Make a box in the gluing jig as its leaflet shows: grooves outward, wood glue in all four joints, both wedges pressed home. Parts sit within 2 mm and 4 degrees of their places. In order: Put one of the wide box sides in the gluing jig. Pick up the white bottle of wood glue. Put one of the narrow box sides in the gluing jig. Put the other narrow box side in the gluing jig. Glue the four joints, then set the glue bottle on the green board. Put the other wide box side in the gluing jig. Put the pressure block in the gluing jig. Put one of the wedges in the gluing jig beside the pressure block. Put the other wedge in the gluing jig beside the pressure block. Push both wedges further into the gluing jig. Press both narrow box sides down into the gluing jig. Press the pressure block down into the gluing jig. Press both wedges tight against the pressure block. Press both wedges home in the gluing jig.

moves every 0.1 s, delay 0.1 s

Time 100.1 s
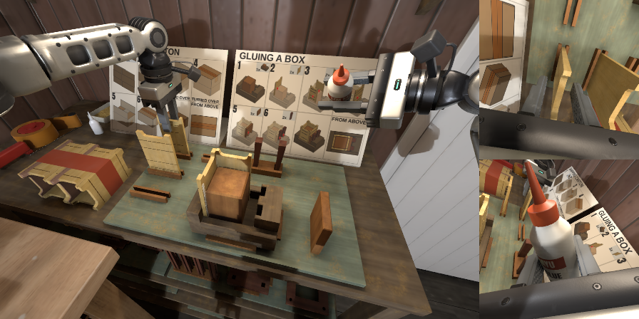C542 R541543345422527556525432569039e597576262 L454578369500600500477500403035e414525309 E514542

hold
L500500500500500500465
hold
hold
hold
hold
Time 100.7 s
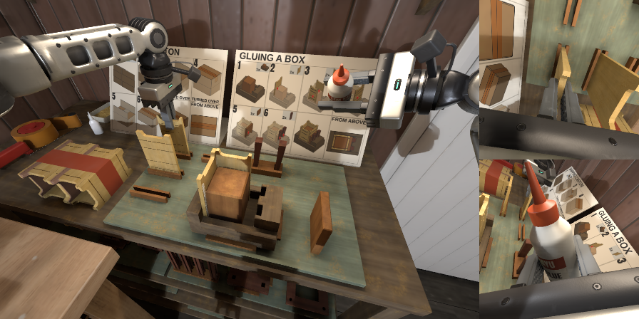C542 R541543345422527556525432569039e597576262 L454579369500600500477500403007e414525309 E514542

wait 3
L500492500e501493499
L501484500
L504475499
L508470497
L516472495
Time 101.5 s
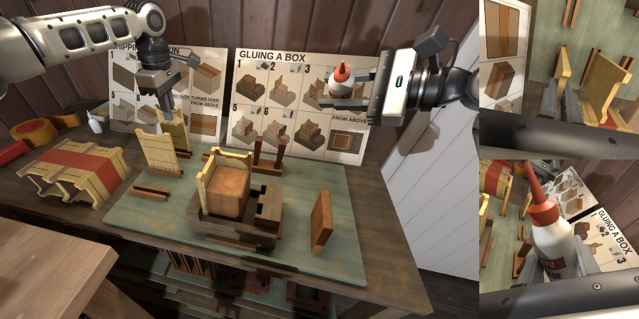C542 R541542345422527556525432569039e597575262 L455570369500600500477500403007e415521309 E514542

L523477492
L527481488
L527483485
L523486479e503490499
L519489474
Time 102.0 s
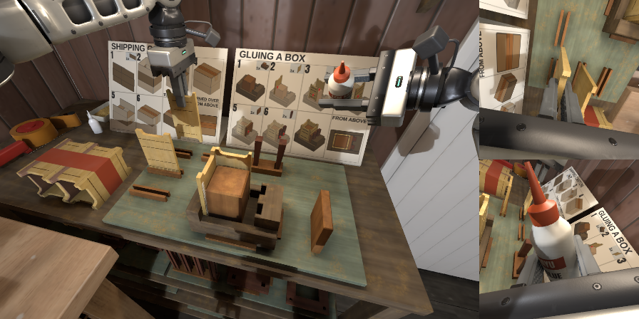C542 R541542345422527556525432569039e597575262 L468558363500600500477500403007e420516310 E514542

L515491470
L513493468
L508495467
L504496466
L497498466e484497490
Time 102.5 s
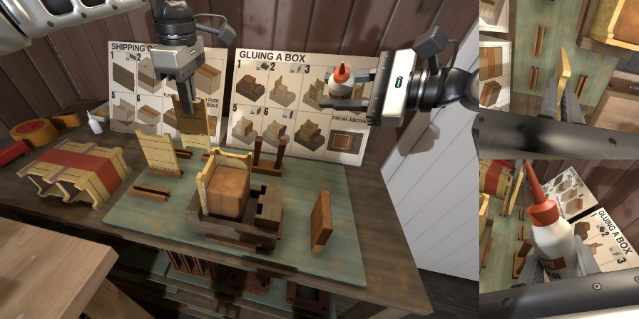C542 R541542345422527556525432569039e597575262 L475554346500600500477500403007e416513308 E514542

L492499466
L489499466
L488499467
L487499468
L488499467
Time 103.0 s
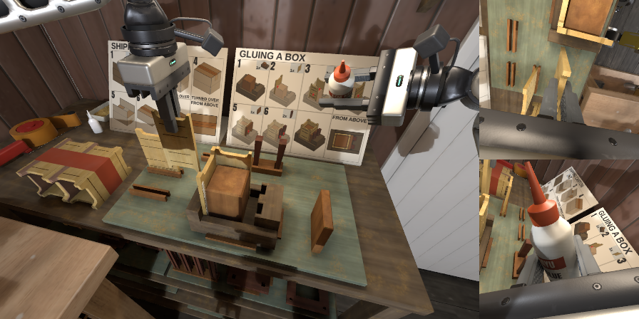C542 R541542345422527556525432569039e597575262 L470553327500600500477500403007e406513301 E514542

L491499466e485498487
L496500466
L504500467
L511500468
L519499472
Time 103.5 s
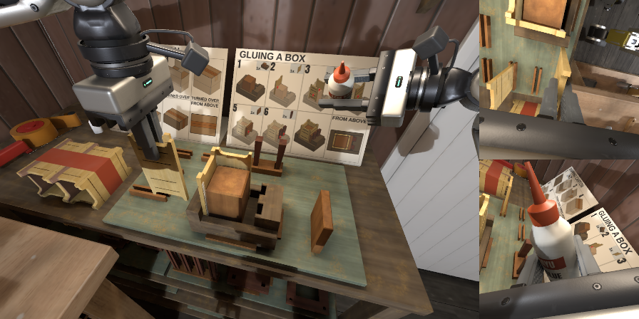C542 R541542345422527556525432569039e597575262 L469554309500600500477500403007e399513296 E514542

L525499476
L529500483
L532501491e530486515
L534503496
L533505500
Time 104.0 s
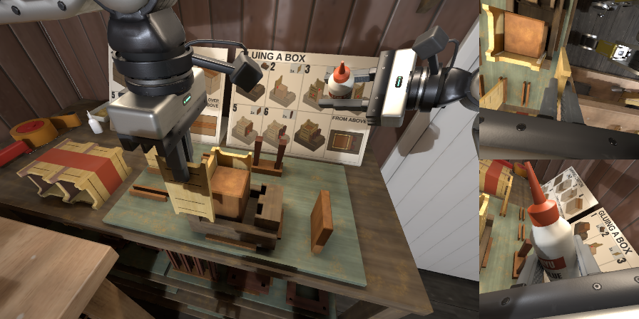C542 R541542345422527556525432569039e597575262 L484554299499600500477500403007e410507302 E514542

L526512508
L518518515
L510519515
L504515511
L500508505
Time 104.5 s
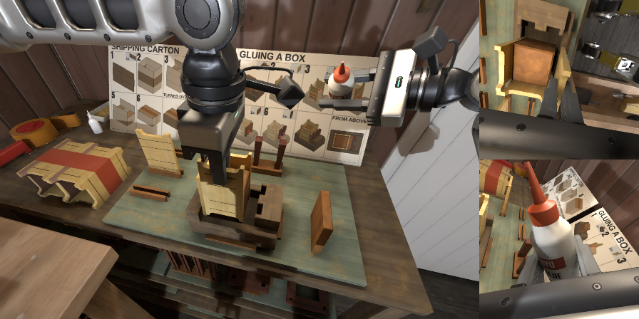C542 R541542345422527556525432569039e597575262 L494562305499600500477499403007e422508309 E514542

hold
L500500500
hold
hold
L500501502
L501502504
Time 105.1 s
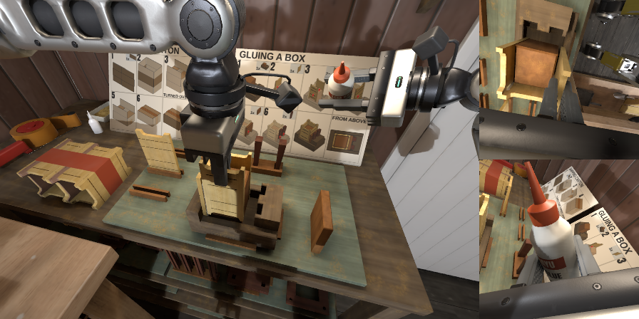C542 R541542345422527556525432569039e597575262 L494563306500600500477500403007e422509309 E514542

L501503503
L500503502
L500504501
L500505500
L500507500
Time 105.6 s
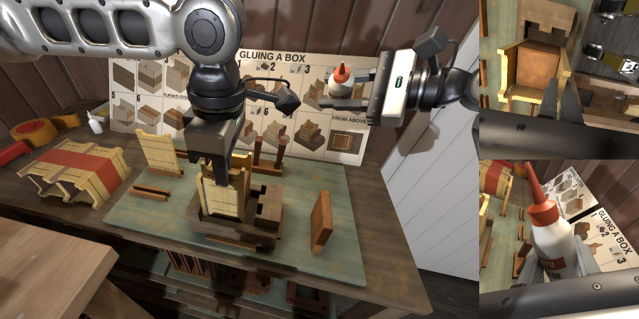C542 R541542345422527556525432569039e597575262 L495565307500600500477500403007e423510310 E514542

L500508500
L500509500e501501500
L500509500
L500509500
L500508501
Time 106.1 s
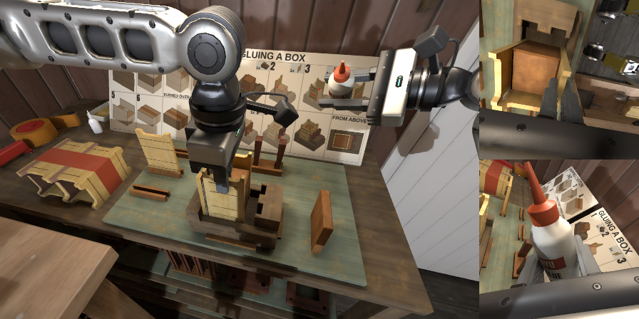C542 R541542345422527556525432569039e597575262 L495569307500600500477500403007e423511310 E514542

L500507501
L500506501
hold
hold
hold
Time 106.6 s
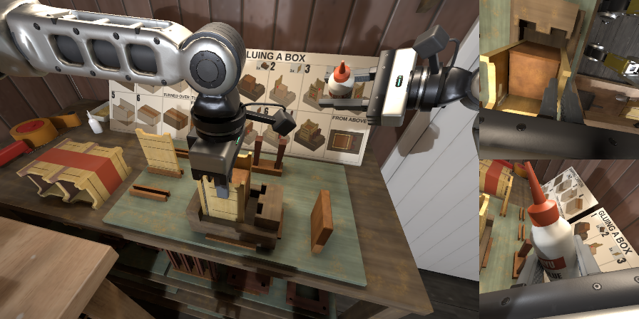C542 R541542345422527556525432569039e597575262 L495572307500600500477500403007e423513311 E514542

L499500501
L498501501
L497501502
L497501502
L497500502
L497500502
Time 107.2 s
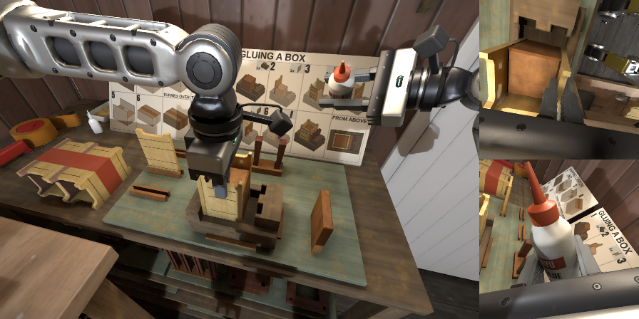C542 R541542345422527556525432569039e597575262 L494572307500600499477499403007e422513311 E514542

R500500500
hold
hold
L498500501501499501528
hold
hold
